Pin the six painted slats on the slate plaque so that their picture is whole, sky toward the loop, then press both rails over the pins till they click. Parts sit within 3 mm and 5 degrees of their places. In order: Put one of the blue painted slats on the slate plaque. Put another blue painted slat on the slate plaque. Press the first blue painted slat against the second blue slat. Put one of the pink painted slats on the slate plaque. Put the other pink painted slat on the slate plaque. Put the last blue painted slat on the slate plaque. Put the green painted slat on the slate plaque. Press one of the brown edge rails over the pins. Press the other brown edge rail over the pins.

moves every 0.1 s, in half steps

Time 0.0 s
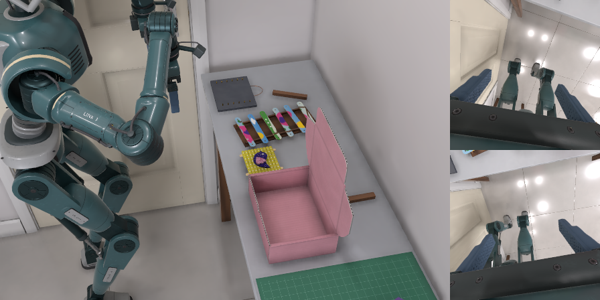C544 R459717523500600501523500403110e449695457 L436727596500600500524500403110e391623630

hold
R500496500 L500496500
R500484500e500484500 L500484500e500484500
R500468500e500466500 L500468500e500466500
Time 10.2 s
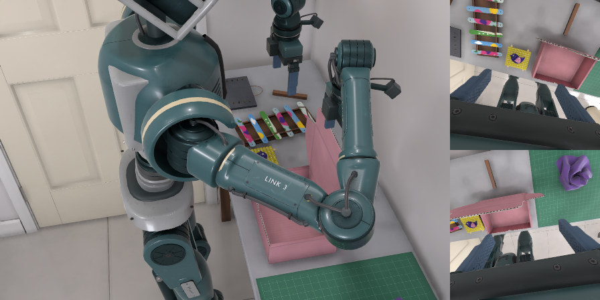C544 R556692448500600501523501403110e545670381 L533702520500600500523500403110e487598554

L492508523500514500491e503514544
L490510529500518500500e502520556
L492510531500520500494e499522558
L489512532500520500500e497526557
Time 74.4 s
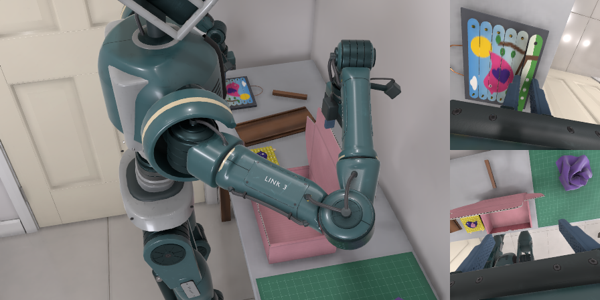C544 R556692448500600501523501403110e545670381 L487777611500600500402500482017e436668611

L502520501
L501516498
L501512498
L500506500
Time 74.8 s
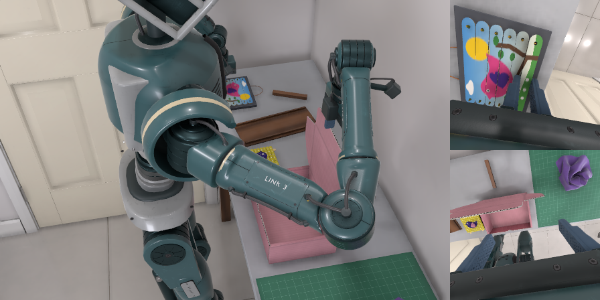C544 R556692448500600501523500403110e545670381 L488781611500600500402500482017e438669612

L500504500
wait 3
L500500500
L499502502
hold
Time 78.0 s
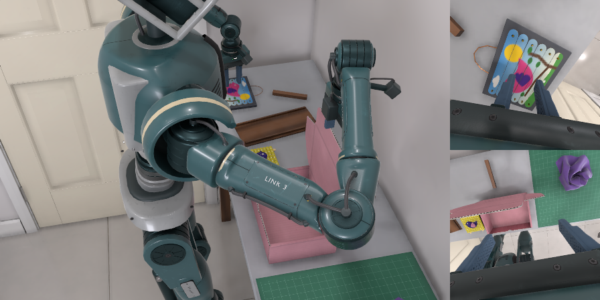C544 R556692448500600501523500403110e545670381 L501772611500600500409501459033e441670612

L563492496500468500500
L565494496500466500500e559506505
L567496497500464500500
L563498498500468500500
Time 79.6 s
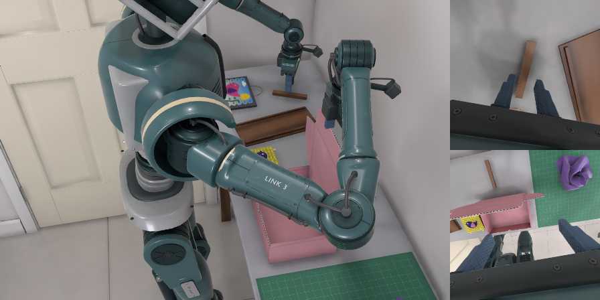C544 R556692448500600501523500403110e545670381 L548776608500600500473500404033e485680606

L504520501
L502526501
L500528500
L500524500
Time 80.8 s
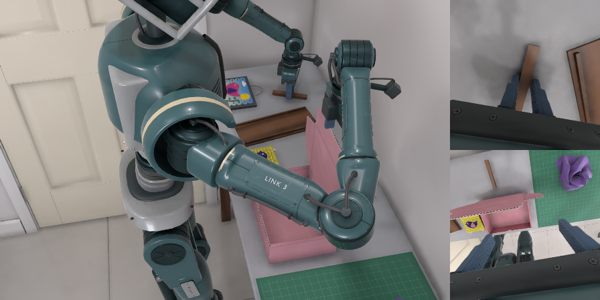C544 R556692448500600501523500403110e545670381 L548785609500600500473500404017e489685603

hold
hold
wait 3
L500492500
L500484500e497484505
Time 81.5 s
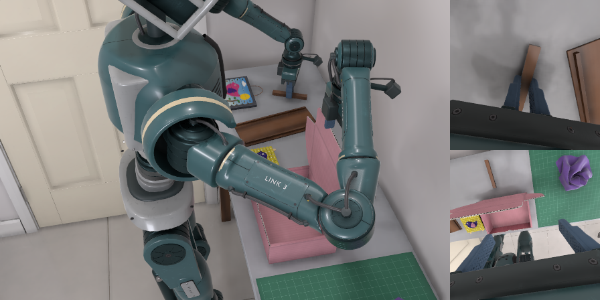C544 R556692448500600501523500403110e545670381 L548784609500600500473500404015e488685603

L500476500e496480507
L500474500
L498476501
L495478503
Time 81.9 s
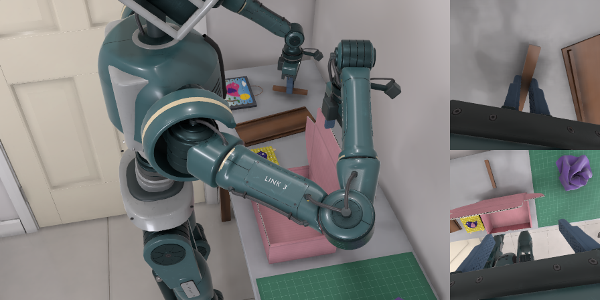C544 R556692448500600501523500403110e545670381 L548779609500600501473500404015e487681605

L482478506500496500500
L468476512500492500500
L449476522500486500500
L428478529500482500500
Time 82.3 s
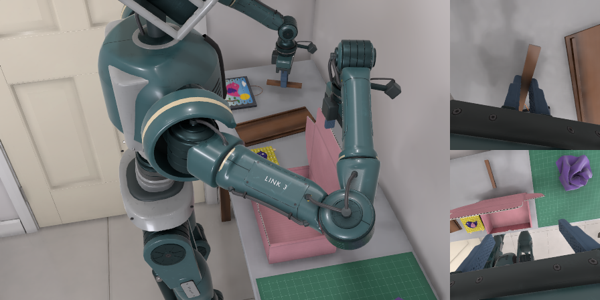C544 R556692448500600501523501403110e545670381 L542774611500600501479501402015e479678609

L412482535498478499500
L405486539498476499500
L405494539499476502500
L407500538499476502500
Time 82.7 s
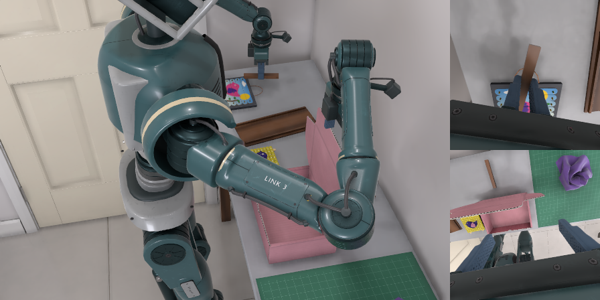C544 R556692448500600501523501403110e545670381 L521771619500600500497500400015e460673613

L403504537500476500500
L403508537500478500500
L417512534500480500500
L438514525499484502500
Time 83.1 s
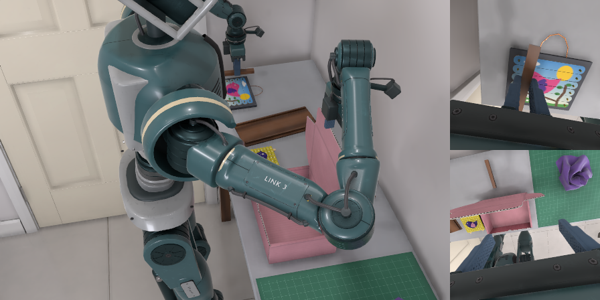C544 R556692448500600501523501403110e545670381 L501772627500600500514500401015e445671613

L465518514499490502500
L483524508
L497524503
L500522500
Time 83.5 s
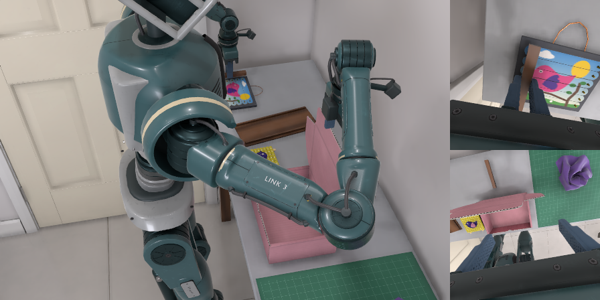C544 R556692448500600501523501403110e545670381 L497777629499600500518500402015e444671613

L500516500
L500510500
L500506500
hold
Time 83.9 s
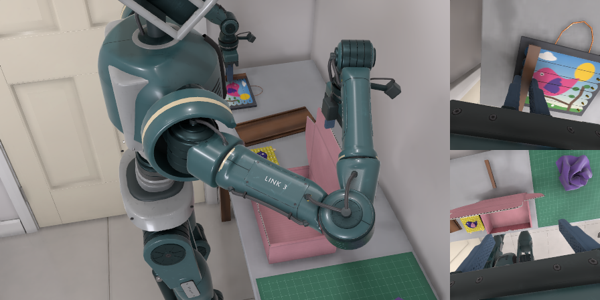C544 R556692448500600501523500403110e545670381 L497779629499600500518500402015e446672613

hold
L500500500
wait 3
L500502500
hold
L500504500
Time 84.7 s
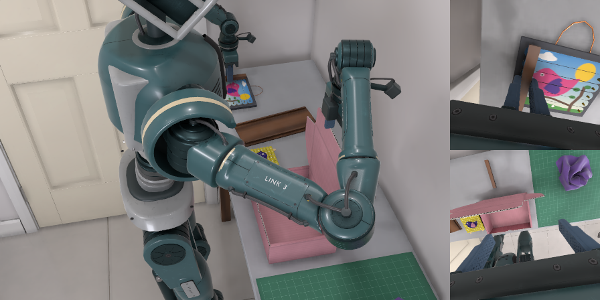C544 R556692448500600501523500403110e545670381 L497780629499600500518500402015e446672613

L500504500
L500506500
L500508500
L500510500
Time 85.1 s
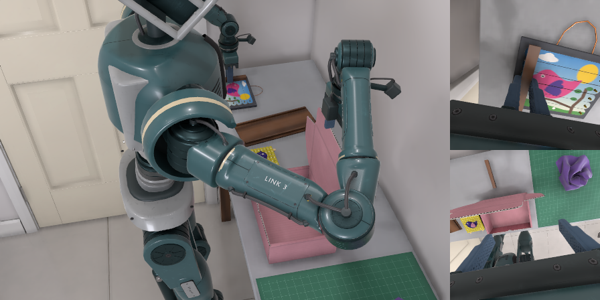C544 R556692448500600501523501403110e545670381 L497781629499600500518500402015e447673613

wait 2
L500506500
L500508500
L500510500
L500512500
L500514500
L500516500
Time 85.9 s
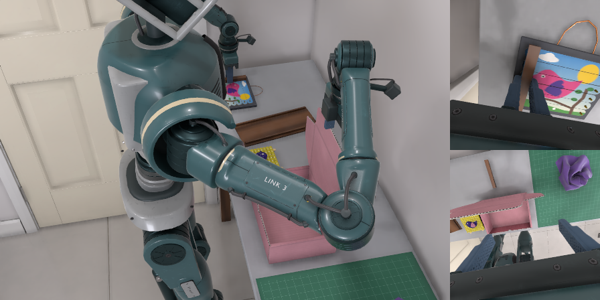C544 R555692447500600501523501403110e545670381 L497782629499600500518500402015e448673613

L500520500
hold
L499522502
hold
hold
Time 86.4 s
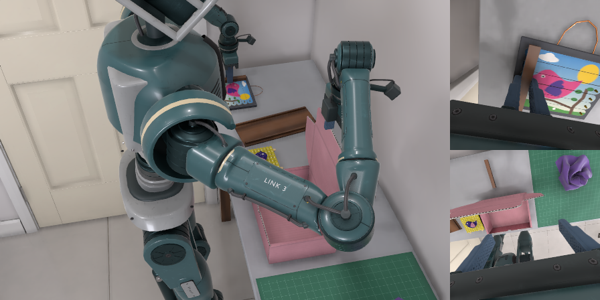C544 R555692447500600501523501403110e545670381 L497782629499600500518500402015e448673613

L500518500
L500514500
L500512500
L500508500
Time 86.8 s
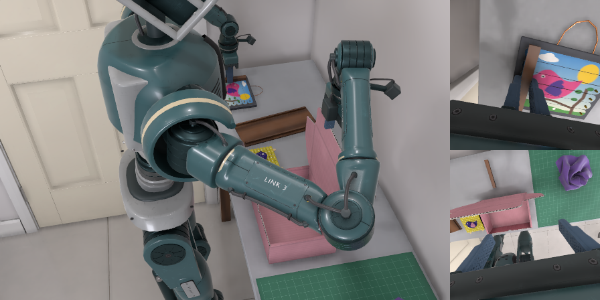C544 R556692447500600501523501403110e545670381 L497782629499600500518500402015e448673613

L500504500
L500500500
L500498500
L500494500
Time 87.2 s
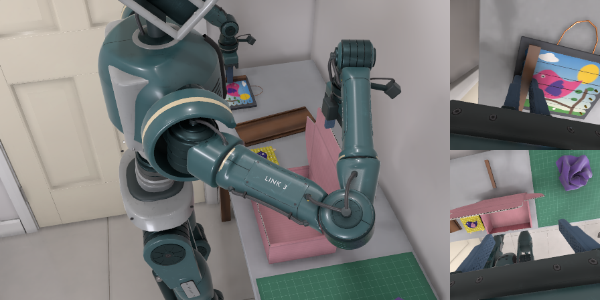C544 R556692448500600501523500403110e545670381 L497782629499600500518500402015e447673613

hold
hold
L500496500
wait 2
L500498500
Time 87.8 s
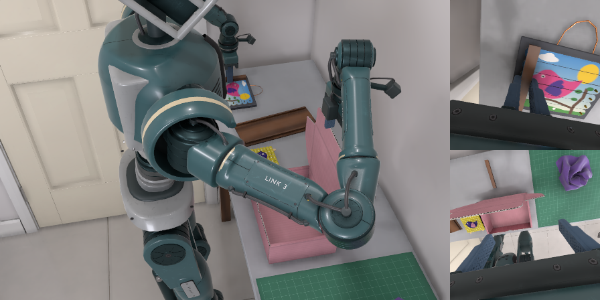C544 R556692448500600501523500403110e545670381 L497781629499600501518501402015e447673613

L500502500
hold
L501502498500500500517
hold
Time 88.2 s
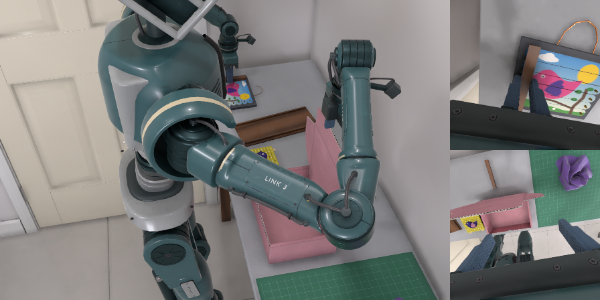C544 R556692448500600501523501403110e545670381 L497782629500600500518500402020e447673613

hold
hold
L498498499
L498490499
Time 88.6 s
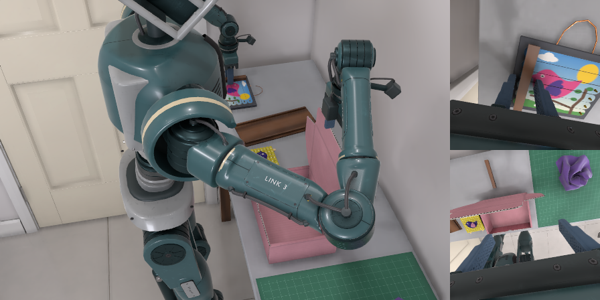C544 R556692448500600501523500403110e545670381 L496781629499600500518500402032e447673613

L500478500
L501464498501498498500
L503454495501494498500
L507452483500484500500
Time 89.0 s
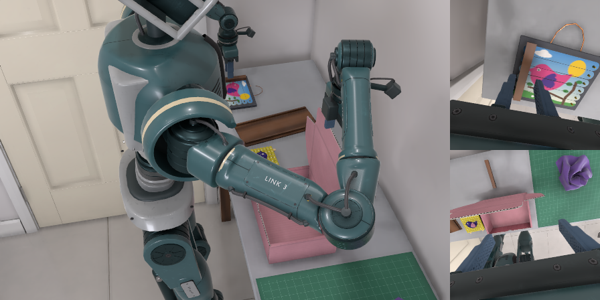C544 R556692448500600501523500403110e545670381 L497773628500600500522500402032e442670612

L510452471499474502500
L514460464500468500500
L514472462500466500500
L512482470500470500500
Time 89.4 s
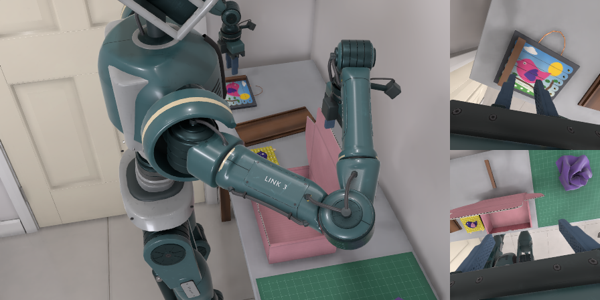C544 R556692448500600501523500403110e545670381 L500765620500600501544501410032e438668612

L508490479500478500500
L505496489500488500500
hold
L501500498
hold
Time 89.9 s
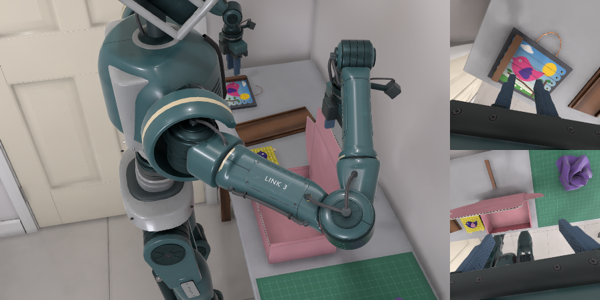C544 R556692448500600501523500403110e545670381 L501764618500600501551501414032e438668612

hold
B500500499
B500500496
B500500494
B499499492
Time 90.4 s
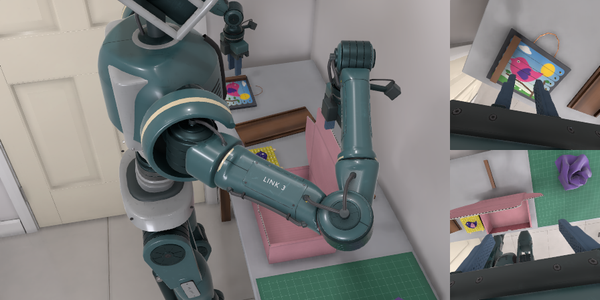C544 R555692447500600501522500403110e544670380 L502764618500600501550501413032e440668612

B499499489
B499499487
B499499486
B499499485
